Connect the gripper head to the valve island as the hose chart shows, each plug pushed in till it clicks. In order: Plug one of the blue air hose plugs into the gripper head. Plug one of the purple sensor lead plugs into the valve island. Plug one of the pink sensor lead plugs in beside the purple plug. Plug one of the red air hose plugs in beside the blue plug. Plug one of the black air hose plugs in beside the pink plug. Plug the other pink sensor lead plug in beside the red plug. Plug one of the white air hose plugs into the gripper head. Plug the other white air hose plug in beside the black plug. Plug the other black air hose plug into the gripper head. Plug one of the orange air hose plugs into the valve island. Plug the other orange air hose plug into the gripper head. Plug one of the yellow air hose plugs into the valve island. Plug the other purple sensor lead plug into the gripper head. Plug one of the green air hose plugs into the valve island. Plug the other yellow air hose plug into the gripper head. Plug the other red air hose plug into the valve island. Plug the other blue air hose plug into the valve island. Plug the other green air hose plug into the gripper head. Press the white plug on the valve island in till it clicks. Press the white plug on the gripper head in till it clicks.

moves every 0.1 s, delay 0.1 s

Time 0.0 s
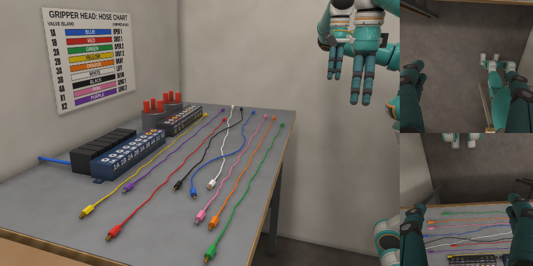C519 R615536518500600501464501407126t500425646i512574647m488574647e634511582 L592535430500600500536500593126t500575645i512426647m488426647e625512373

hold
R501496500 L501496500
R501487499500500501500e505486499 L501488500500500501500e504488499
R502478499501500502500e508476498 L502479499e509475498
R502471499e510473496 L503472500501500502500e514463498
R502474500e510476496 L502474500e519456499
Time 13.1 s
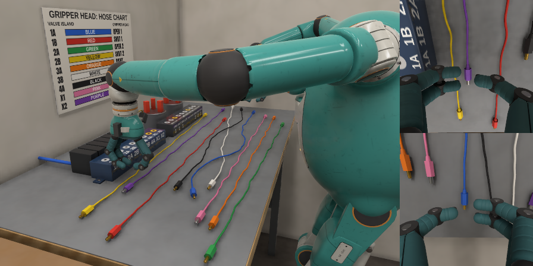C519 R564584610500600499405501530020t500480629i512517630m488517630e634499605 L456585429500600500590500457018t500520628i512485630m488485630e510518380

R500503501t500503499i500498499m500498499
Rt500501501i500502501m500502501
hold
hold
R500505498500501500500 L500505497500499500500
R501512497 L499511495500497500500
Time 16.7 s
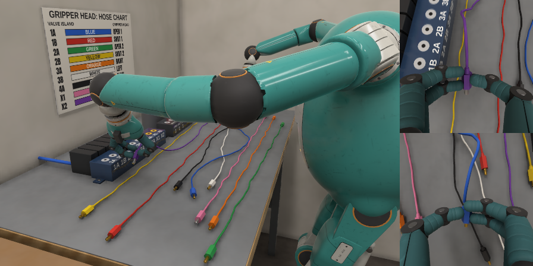C519 R546580592477590464412496547003t500488629i512505628m488512631e631502606 L458579444512581557597503475007t500513629i512489631m488489631e515526374

R454479462473510517500 L505478542540492491500t500491495i500508496e512537500
R455482461475511516500t500517488i500491495m500483491 L506484541534489494500i500508495m500507496e516539499
R455485460478513516500 L507488539527485497500e519536496
R456491460482515517500e494537499 L508493537519482500500t500490494i500509495m500508496e521530493
R457498460487518516500e494545497 L508499536513479502500e519524493
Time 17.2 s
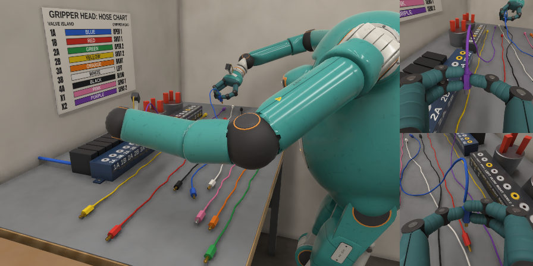C519 R520569570443555438425497566003t500489630i512505628m488512631e625512607 L461569468501532595600502498007t500513629i512489631m488489631e522544372

R456500460490521516500 L508500537510478503500t500489493i500510494m500509495e514517495
R457500459492522516500 L508501536508478503500e506507499
R462501462494520514500 L507501533507480502500e496496502
R466499467495518513500 L507498530507482502500t500488492i500511493m500510494
R467502469495517512500 L507501529506483502500
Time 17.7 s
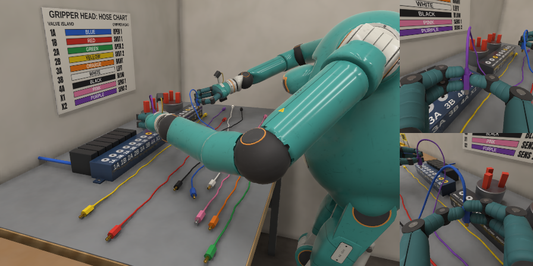C519 R494568548411523461459493591002t500489630i512504628m488512631e609528603 L464569489460514590591505540007t500513629i512489631m488489631e524547372

R464503467495517512500 L505502529506482502500
R462506468495517511500t500517487i500490494m500481490 L501505529505482502500t500486491i500512492m500511493
R465508473496514508500 L497508528503486501500
R470510480497509506500 L492509525502491501500
R475510489499505503500e482524476 L489510520501495501500t500485490i500513491m500513493
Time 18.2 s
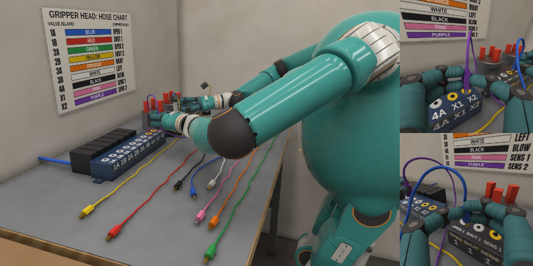C519 R475571534401505485485496599002t500489630i512504629m488512632e588545588 L463571504437505577577504563007t500513629i512489631m488489631e515547389

R481511495500502501500e488515483 L490510515
R487507497e492507490 L492507510
R493504498 L495504505t500484489i500515491m500514492
L498502502
hold
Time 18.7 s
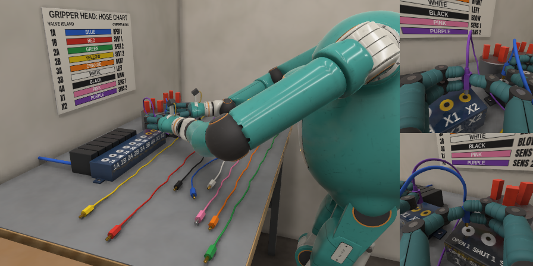C519 R468574532401504487487496599002t500489630i512504629m488512632e584550583 L459574508435504576576504565007t500513630i512489631m488489631e515550395

R500500500
hold
hold
R501501501501500499500 L499502500
R502502501501500498500 L499504500
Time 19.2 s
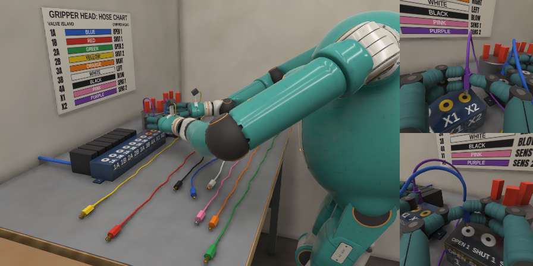C519 R468574533401504487487495599002t500489630i512504629m488512632e584549583 L459575508435504576576504565007t500513630i512489631m488489631e515550395

R502503501501500498500 L498506500
R502505501501500498500t500519486i500490494m500481489 L497507500
R500504500501500499500 L498506501
R499504499 L499505501
R499505499 L499505501
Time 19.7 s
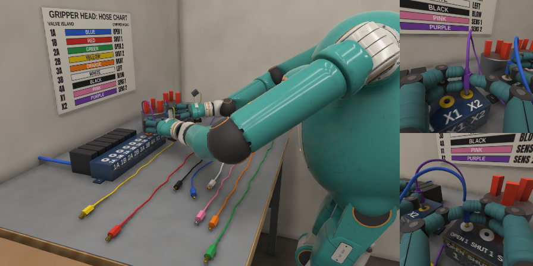C519 R469576533401507487486494599002t500489631i512503629m488512632e584548584 L458578509435504576576504564007t500513630i512489631m488489631e516552396

R500506500 L499506501t500482488m500516491
R500507500 L499506500
R500506500 L500506499
hold
hold
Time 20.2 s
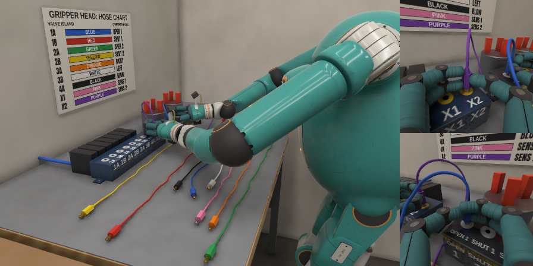C519 R469578533401507487486494599000t500490630i512499625m488513633e584550583 L458580509435504576576504564007t500513630i512489631m488489631e517554397

R500508500 L499507500
R500513500 L499512500
R500518500 L499517499
R500521500 L499521499
R500518500 L499519499
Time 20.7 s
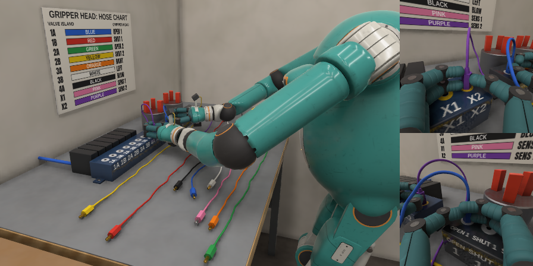C519 R469580533401505487487494599000t500490630i512498625m488513633e584552581 L458582509435503576576505565007t500513630i512489632m488489631e518556398

L499518499
R499514500 L499513499
R499509501 L499508499
R499507501 L499505499
R499505500 L499504499
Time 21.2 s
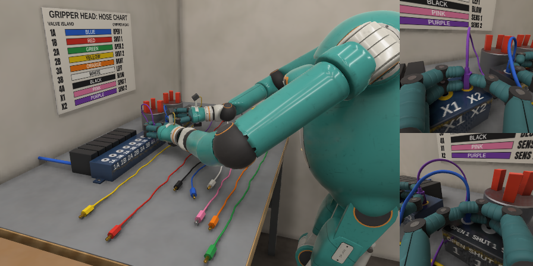C519 R469580533401506487487494599000t500490630i512498625m488513633e584552582 L458582509435504576576505564007t500513630i512489632m488489631e517556398

L499503499
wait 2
R499504500t500510493i500498499m500489494 Lt500491494i500508496m500508496
R500503500t500501500i500499500m500499500 L500502499t500499500i500501500m500501500
R501502501t500498500i500502500m500501500 L501501498t500502500i500498500m500499500
R504500501t500497500i500503500m500503500 L503500495t500503500i500497500m500497500
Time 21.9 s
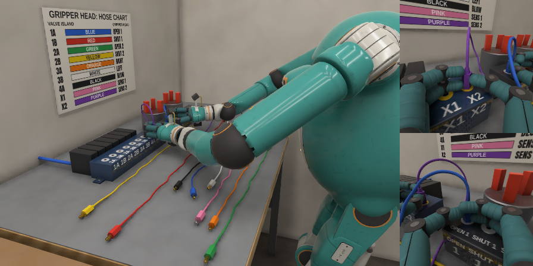C519 R469580533401507487486494599000t500490631i512498625m488513633e584552582 L458582509435504576576505564007t500513630i512489632m488489631e517556397

R510497502t500496500i500504500m500504500 L507498491t500504500i500496500m500496500
R516495503500499499500t500493499i500511502m500507499 L511495485500501499500t500505499i500494499m500493499
R521494507501495498500t500493499i500514503m500504498 L514493477498504499500m500495499
R523494511501491497500i500513504m500501498 L516492469495507498500t500502499
R523493515501486496500t500498499 L517492460492511496500m500499500
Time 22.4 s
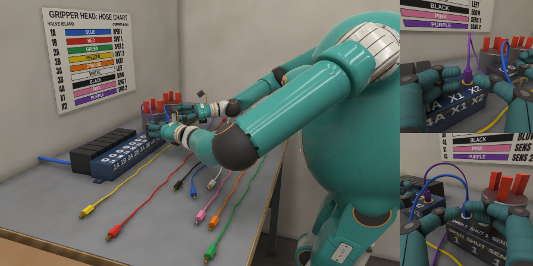C519 R477576535402509482481493598016t500482630i512511628m488519632e592546591 L464579500438507578579505561020t500519630i512483631m488482631e518549384

R522493517501482495500i500505502m500499499 L517491455489515495500
R520494516501481494500 L515492456489516495500
R517497515502483494500 L513493461490514496500
R515498517502484494500i500501501e529531495 L512495462490514496500
R517496519502481494500e522530491 L513492457489516495500
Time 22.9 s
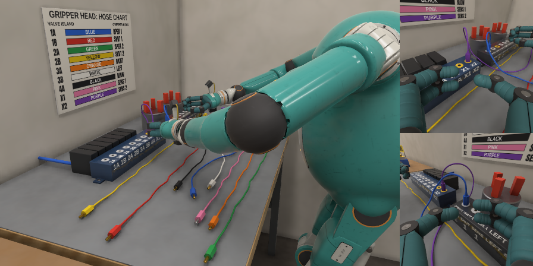C519 R487573542412518456454494589020t500481629i512517630m488518631e605544597 L471574480458525587591507542021t500519629i512482631m488482631e523533365

R521495521502477493500e510515495 L514492448487518494500
R523492521503476493500 L516491445485518494500
R523495521505477492500 L517495445483518495500
R523496522510480489500 L518498445479516497500
R524501522517484486500 L519505444476514498500
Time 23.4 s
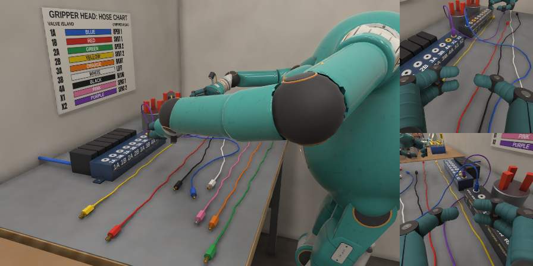C519 R499570553438531428423497564020t500481629i512518631m488518631e610548597 L481570452489551585599504510021t500519629i512482631m488482631e536522349

R526507523527487483500 L519511441471512500500
R528513523534490481500 L520516440468510503500
R529515524538492481500 L520518440467509504500
R529517523539493481500 L520519441467509504500
R526518522538494482500 L519519443468509504500
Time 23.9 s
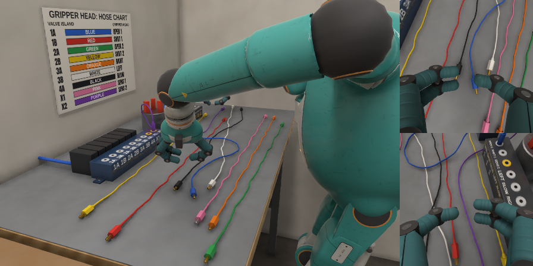C519 R515576566472580447410497543020t500481629i512518631m488518631e606527603 L492576419503588548599504487021t500519629i512482631m488482631e544500345

R523519520534495484500e483481496 L517519449471508504500
R518518514526496488500 L513518462478506503500
R512515509517497491500 L509515475485504502500
R507513504509498494500 L506512487491502500500
R502507501504499498500 L502507496
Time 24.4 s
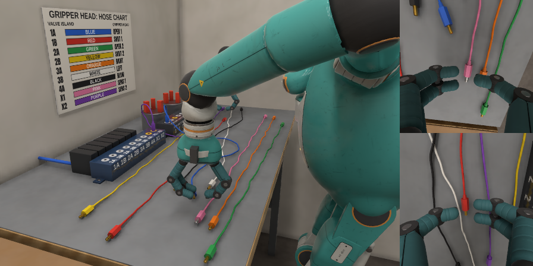C519 R527586578500600498406500533020t500481629i512518631m488518631e598519601 L500586393500600502596500473021t500519629i512482631m488482631e547495344

L500504499499500500500
hold
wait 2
R500501500 L500500501
hold
R500501500
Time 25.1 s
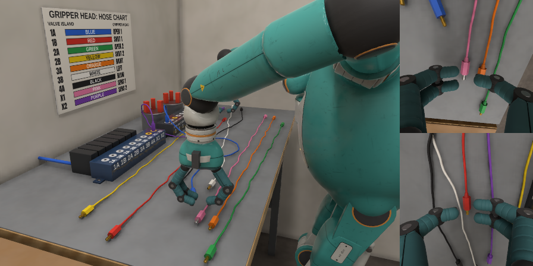C519 R528587578500600500406500533020t500481629i512518631m488518631e598519601 L501587392500600500596500473021t500519629i512482631m488482631e547496344

hold
R500501500
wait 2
R500506501 L501507500500503500500
R500513501 L501513501500505500500
R500517501 L500518502500505500500
R500517502 L498518502500504501500
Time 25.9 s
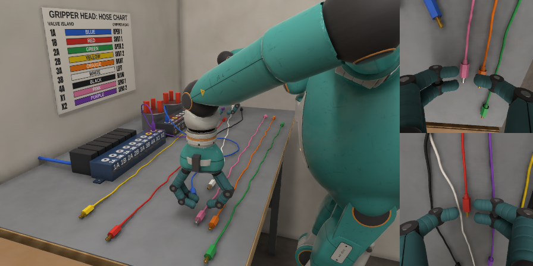C519 R528591578500600500406500533020t500481629i512518631m488518631e598521601 L501591392500600500595500468021t500519629i512482631m488482631e545499344

R497514502 L494513503
R494508502 L490506504500501500500
R492504503 L489503504t500500501
R492501503 L490502503
L494502502
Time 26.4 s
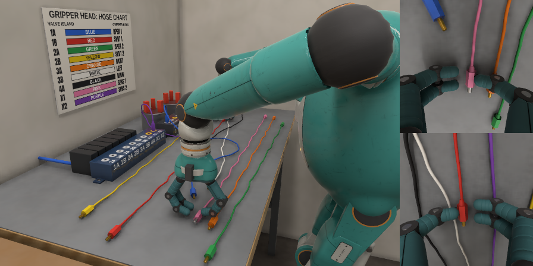C519 R525596579500600500406500533020t500481629i512518631m488518631e596524600 L497595394500600500594500465021t500520629i512482631m488482631e543505344

hold
R500500500
hold
hold
hold
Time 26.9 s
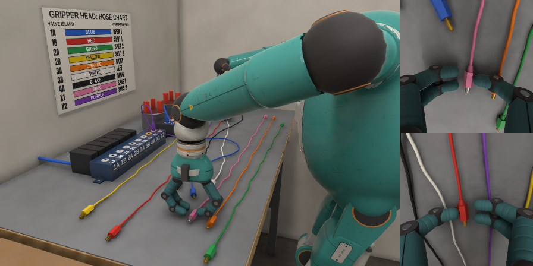C519 R524596580500600500406500533020t500481629i512518631m488518631e595524599 L496596395500600500594500465020t500519629i512482631m488482631e542506345

hold
R501500499500499500500 L501501499
R502501499499497500500 L502502499500502500500
R503501499500496500500 L503503499500503501500
R503502498500496500500 L504504499500503501500t500501501
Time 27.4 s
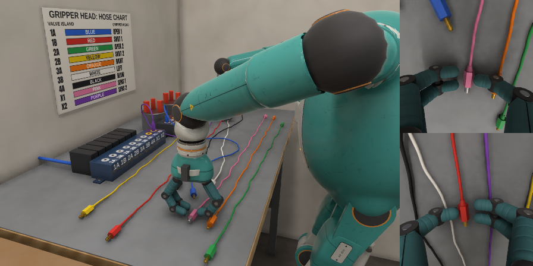C519 R525596579500600499405500530020t500481629i512518631m488518631e596524600 L496596395500600500593500464019t500518629i512482631m488482631e542506345

R502502498 L503505499
R501502499500499500500
R500501500 Lt500503502
Rt500500501
Lt500504502
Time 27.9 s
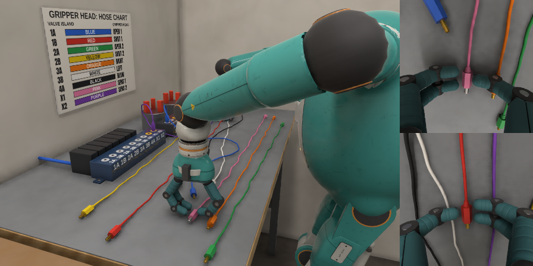C519 R526597579500600500404500527020t500481629i512518631m488518631e596524600 L497596395500600500592500462018t500517629i512482631m488482631e542506345

hold
Rt500500501 Lt500504502
L502505498501500501500t500504502
Lt500504502
L498506500
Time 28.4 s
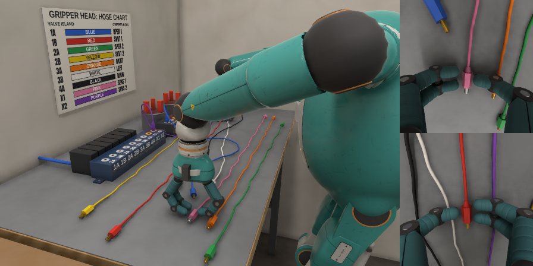C519 R526597579500600500404500527020t500481629i512518631m488518631e596524600 L497596395500600500592500462019t500518629i512482631m488482631e542506345

L494506501t500504502
Rt500500501 L493505502
L495504502t500503502
L496500502t500499500
hold
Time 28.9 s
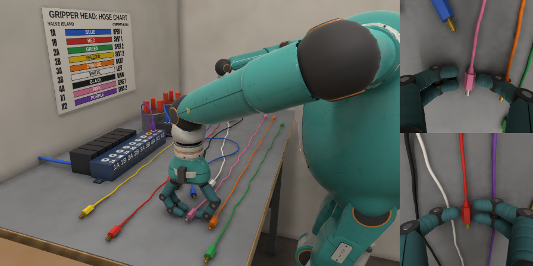C519 R526597579500600500404500527020t500481630i512518631m488518631e596524600 L494597395500600500592500462023t500522631i512482631m488482631e541509345

L499500500
Lt500498499
hold
hold
hold
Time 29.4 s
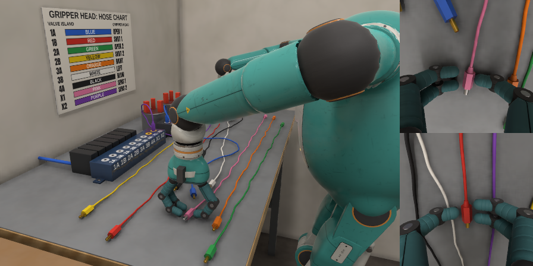C519 R526597579500600500404500527020t500481630i512518631m488518631e596524600 L494597396499600500592501462021t500520630i512482631m488482631e541509345

Rt500500499 L501501500500502500500
L502502500500503500500
L503502499500504500500e500496500
L503503499500505500500e500495500
L503503500500505500500
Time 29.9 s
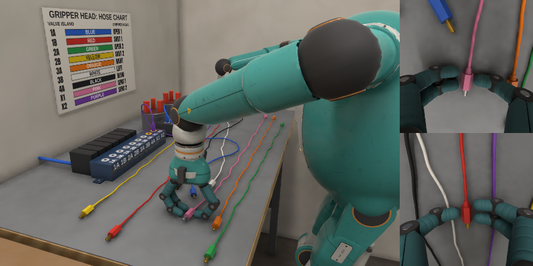C519 R526597579500600500404500527020t500481629i512518631m488518631e596524600 L495598395499600500590501457020t500518629i512482631m488482630e541507345

L502503499500503500500
Rt500500501
hold
Lt500502501
Lt500502502m500500501
Li500501500
L501503499500501499500
L500503499
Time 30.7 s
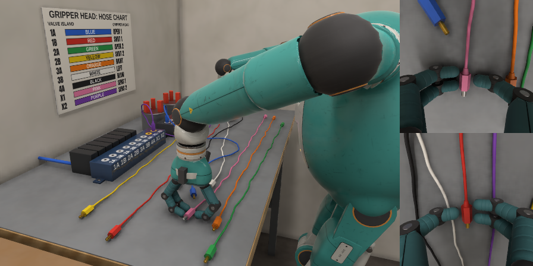C519 R526597579500600500404500527020t500481629i512518631m488518631e596524600 L495598395499600501589501454019t500518629i512482630m488482630e541507345

Lt500503502
L500503499500500500500
Li500499500m500500501
hold
Rt500504501i500496500m500496500 Lt500498501i500504500m500504500
Rt500505500i500495500m500495500 Lt500496501m500505500
Ri500495500m500495500 Li500505500
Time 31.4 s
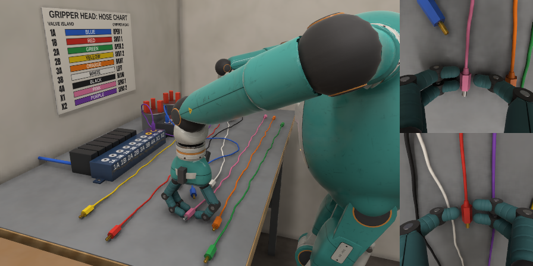C519 R526597579500600500404500527017t500483630i512516631m488517631e596524600 L495598395499600500588501453017t500518629i512484631m488484630e541507345

Rt500504500i500495500m500495500 Lt500497500i500505500m500504500
Rt500499500i500499500m500499500 Lt500499499i500502499m500502499
Rt500506496i500494497m500494497 Lt500493495i500507496m500507496
Rt500513491i500489493m500489493 L500503500t500487491i500511493m500511493
Rt500515490i500487492m500487492 Lt500485491i500512493m500512493
Rt500512494i500490495m500490495 Lt500485492i500513494m500512494
